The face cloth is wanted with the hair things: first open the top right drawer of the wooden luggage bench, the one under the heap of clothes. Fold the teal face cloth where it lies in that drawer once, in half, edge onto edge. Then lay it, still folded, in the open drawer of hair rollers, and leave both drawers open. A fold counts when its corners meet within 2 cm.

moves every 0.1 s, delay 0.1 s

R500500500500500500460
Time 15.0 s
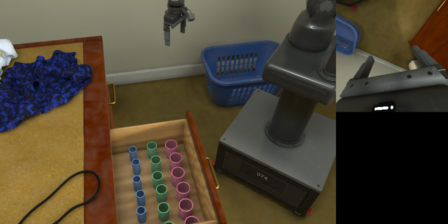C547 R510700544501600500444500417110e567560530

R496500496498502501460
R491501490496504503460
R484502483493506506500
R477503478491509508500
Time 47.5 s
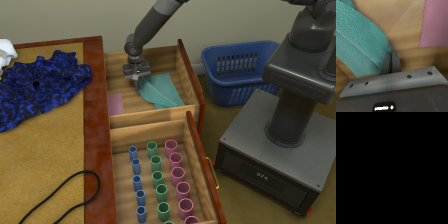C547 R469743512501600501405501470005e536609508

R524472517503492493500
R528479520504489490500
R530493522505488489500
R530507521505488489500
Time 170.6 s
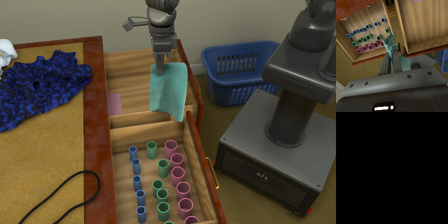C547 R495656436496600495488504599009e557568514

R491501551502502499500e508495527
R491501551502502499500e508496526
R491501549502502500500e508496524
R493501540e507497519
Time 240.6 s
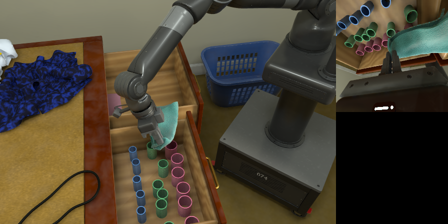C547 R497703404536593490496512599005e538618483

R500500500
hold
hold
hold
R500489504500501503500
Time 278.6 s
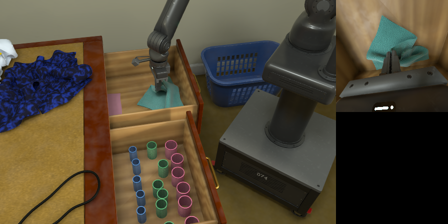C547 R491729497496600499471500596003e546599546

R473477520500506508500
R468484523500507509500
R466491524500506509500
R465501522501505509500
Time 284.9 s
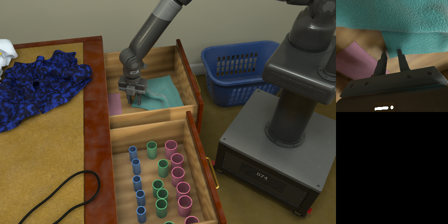C547 R467745489500600500598500480031e535618518

R500503500
R500503500
R500502500
R500503500
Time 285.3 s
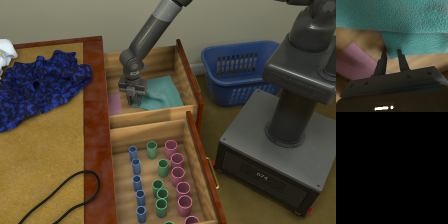C547 R467746489500600500598500480031e534619518

R500503500
hold
hold
R500502500500500500469
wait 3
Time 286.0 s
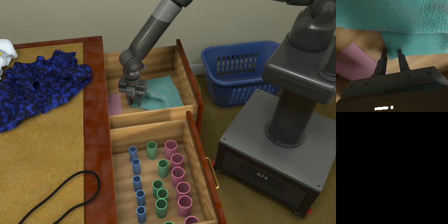C547 R467747489500600500598500480031e534619518

hold
hold
hold
hold
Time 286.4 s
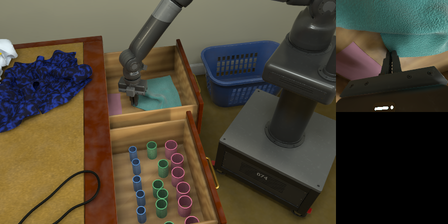C547 R467747489500600500598500480005e534619518

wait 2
R501491499500499500500
R502481497500497500500
R503473495500496500500
R504469495500496500500
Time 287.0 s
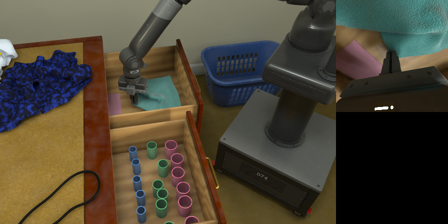C547 R467744488500600500598500481004e535616518

R504467493500495501500
R504468490501494501500
R503470485501493502500
R502473482500491503500
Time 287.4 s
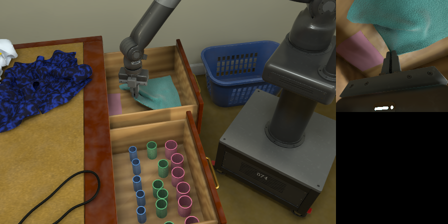C547 R469730485498600500599502489004e538604518

R499484477500488504500
R496496473500486506500
R493511473500487507500
R490519477499489507500
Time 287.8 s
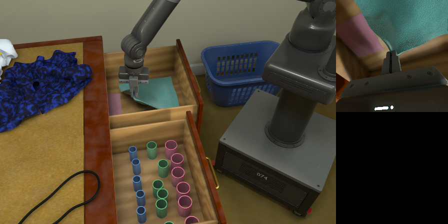C547 R468723475492600500600508505004e539599514

R490523482499491506500
R491521486499492505500
R493521489499494504500
R494520491500495504500
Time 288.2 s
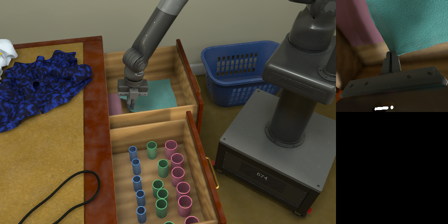C547 R464732467484599497597516519004e537606509

R494519493500496503500
R495516495499497503500
R497510497
R499503499500499501500
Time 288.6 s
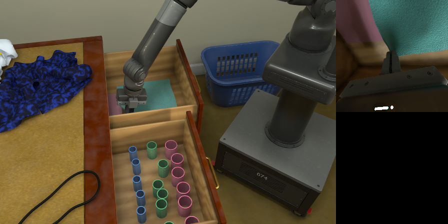C547 R462740464480598495595520524004e535613507

R500500500
hold
hold
R501498500
R505489501500500499500
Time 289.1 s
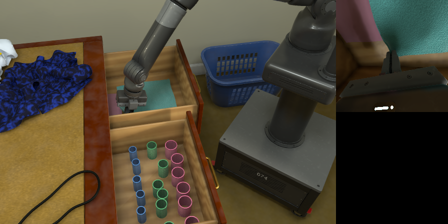C547 R462741464480598495595521525004e535613506

R510480502501501497500
R514473503501501496500
R518471503501500495500
R523473504501501494500
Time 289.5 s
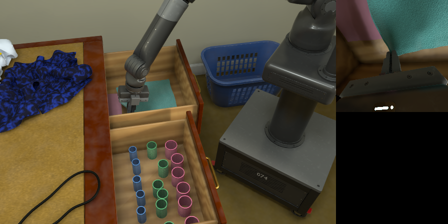C547 R466734465483598496596518524004e537606508

R528477505502501492500
R531481506502501491500
R534485507502501490500
R536492508502500490500
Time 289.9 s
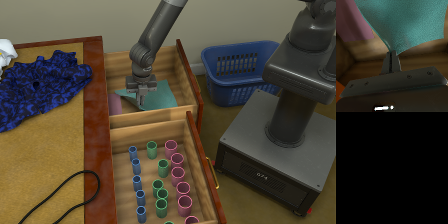C547 R477723467492600498597508523004e541595511

R536499508502500490500
R535508507502500491500
R533515507502500491500
R529522506502500492500
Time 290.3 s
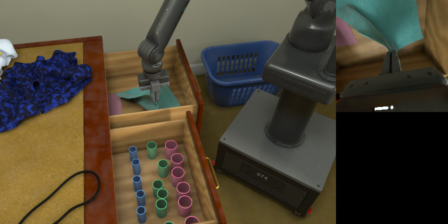C547 R492723470506600501597494522004e543591514

R525525506501500493500
R520525504501500494500
R515523503
R511521501
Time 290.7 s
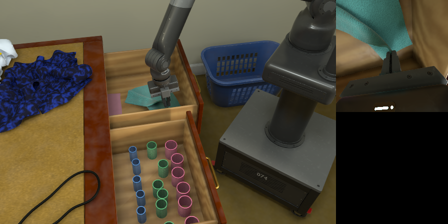C547 R503733473516599503596484522004e540596514

R508518502500500499500e496512501
R505511501e497509502
Re499503502
hold
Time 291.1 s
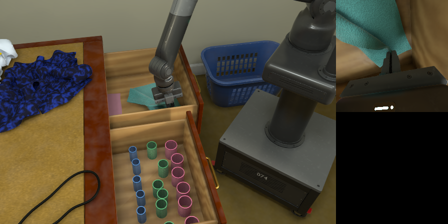C547 R506740473517598504596482522004e539601514

hold
hold
R501489498499498499500
R502477495498495499500
R502469493497493499500
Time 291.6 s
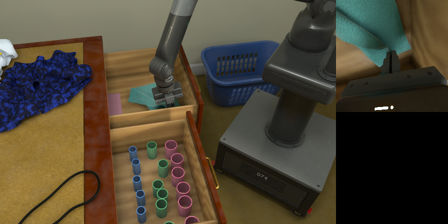C547 R506738473517598503596482523004e539600515

R503467493496492498500
R504466493497491496500
R504470494498491495500
R507491498499494492500
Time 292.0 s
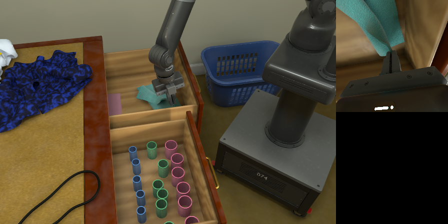C547 R507726471519598501593482533004e543592519

R511513503500498489500
R512525504500500488500
R510526504500501490500
R508525504500501492500
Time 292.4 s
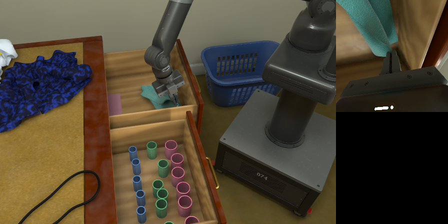C547 R511727470533594501587469539004e540598521

R506523503500501494500
R505521503500500495500
R504518502500500496500
R503511501
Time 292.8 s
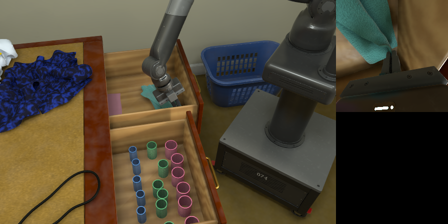C547 R514737472542591501584461538004e537609521

hold
hold
hold
R500500500501500500519
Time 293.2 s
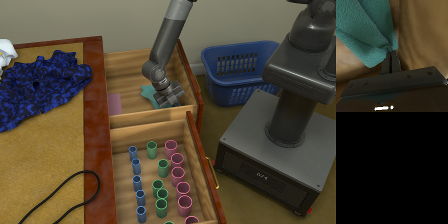C547 R515739472543590501583460538004e536612521

hold
hold
hold
hold
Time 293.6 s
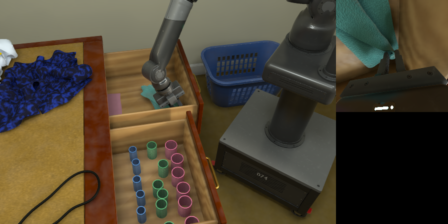C547 R515739472543590501583459538022e536611520

hold
R499497500
R495487500
R490476501
R484468505500500503500
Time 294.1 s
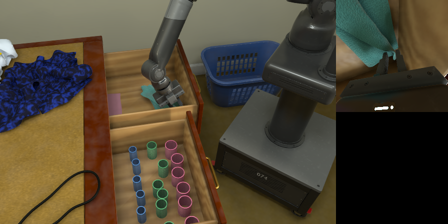C547 R514737472543590501583459538023e536610521

R479466510500500506500
R477473515499499512500
R476481520500498516512
R475487525500498518500
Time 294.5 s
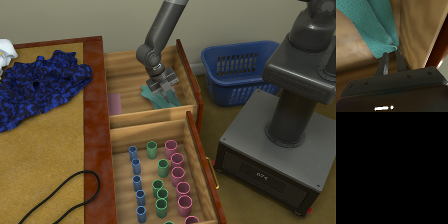C547 R506725476534594501587468538023e540599524

R473490529500498518500
R471494536500499515500
R471497537499499512500
R476500533499499509500
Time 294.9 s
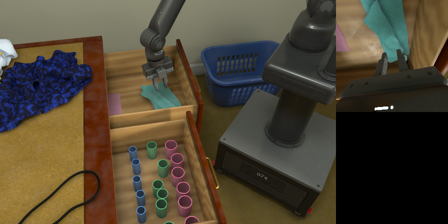C547 R496721486512599501591488541028e545589529

R483500524500500507500
R491500512
hold
hold
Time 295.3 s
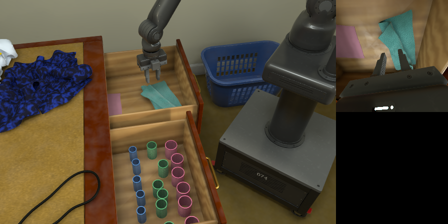C547 R486721498500600500591499541035e546589534

R499501500500500500492
R494507502501504498500
R487514503501508496500
R482520504502511494500
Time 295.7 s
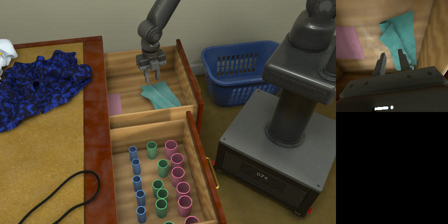C547 R485722499501600501592498539031e546591533

R479523506502513493500
R482524505502512494500
R487523504501509496500
R492523501501505498500
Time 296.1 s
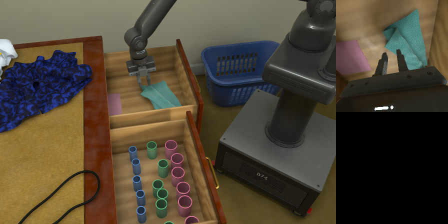C547 R478730501510599502596490524027e539605531

R495524502e494525499
R498522500500500500500
R499519500
R499511499
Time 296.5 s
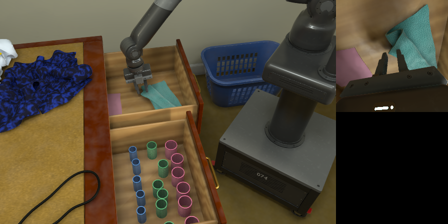C547 R475741501514599503597486518027e536616530

hold
hold
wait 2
R501501500
hold
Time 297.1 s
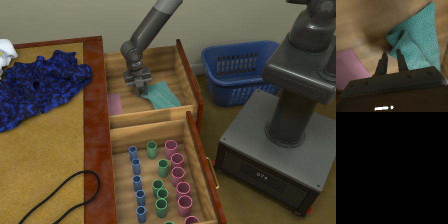C547 R474744501513599503597486518027e536618529

R500501500
R500501500
hold
R500501500
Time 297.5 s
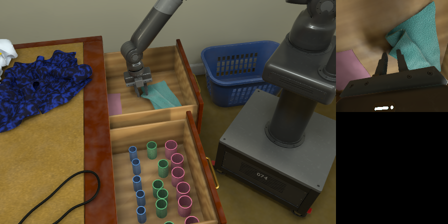C547 R475744501513599503597486518027e536619529

R500501500
R500501500
hold
hold
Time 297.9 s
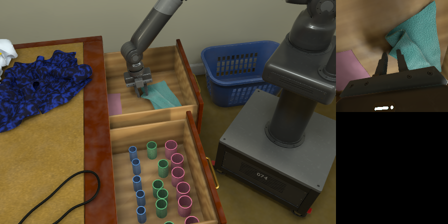C547 R475745501513599503597486518027e536619529

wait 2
R500501500
hold
R501501500
hold
R500501501
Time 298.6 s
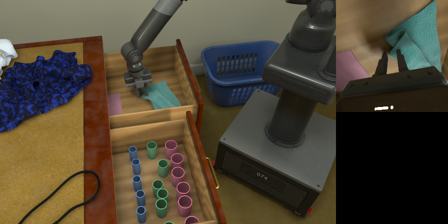C547 R475745501513599503597486518027e536619529

hold
hold
R500500500
hold
hold
R500500500500500500474
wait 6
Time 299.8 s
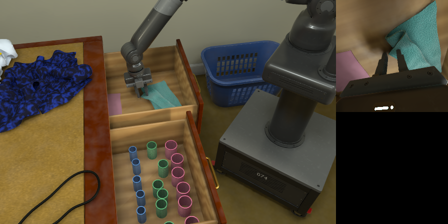C547 R475746501513599503597486518027e536620529

hold
hold
R500501500
hold
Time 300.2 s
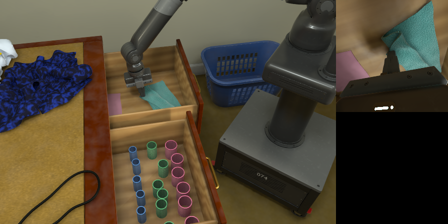C547 R475746501514599503597486518000e536620529

hold
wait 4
R500491500499504503500
R500483499499508505533
R500483498500512505500
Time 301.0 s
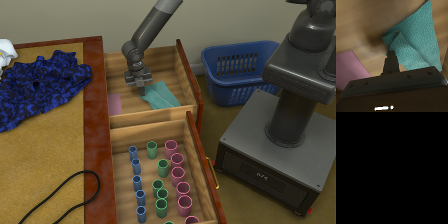C547 R475743501511599502598489514000e536618530

R500489497500516503500
R500493496500518503500
R500495497500518503500
R500496497500518502500
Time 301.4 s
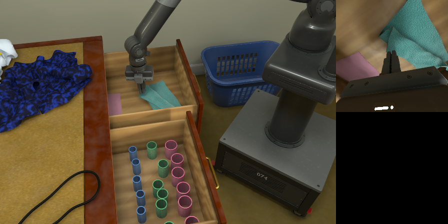C547 R475739500506600500599494491007e538610529

R499497497500518502500
R499497496501518503500
R500496496501518503500
R500497496500516502500
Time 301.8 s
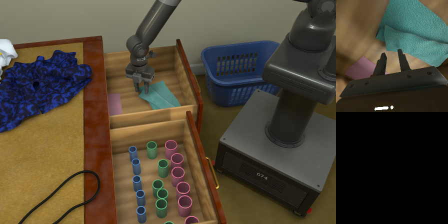C547 R474738498502600500594498465033e538606525

R500497498500514502500
R500498498500508501500
R500499499500503500500
hold
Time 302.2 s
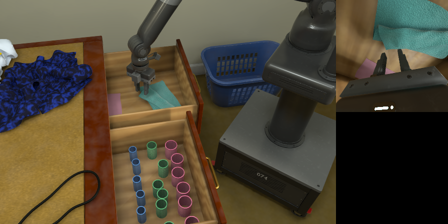C547 R474737497500600500586500450033e538603522

hold
R498505503499498498497
R496511505499496497500
R496514504499497498500
R498514501
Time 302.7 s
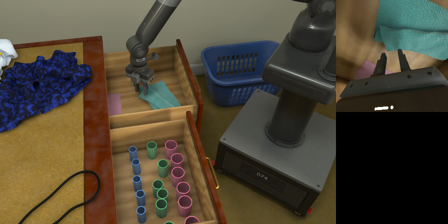C547 R473739499502600499588497452033e538607524

R499514501
R500513501
R500507500
hold
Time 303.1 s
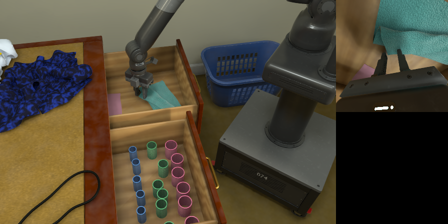C547 R473744499503600499588497453030e536613524

hold
R500500500
hold
R500501500
R500502500
R500502500
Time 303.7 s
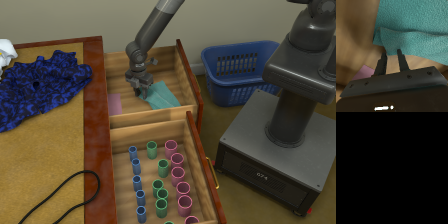C547 R473745499503600499588497453030e536613524

R500502500
hold
R500502500
hold
hold
R500502500
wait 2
R500502500499500499500
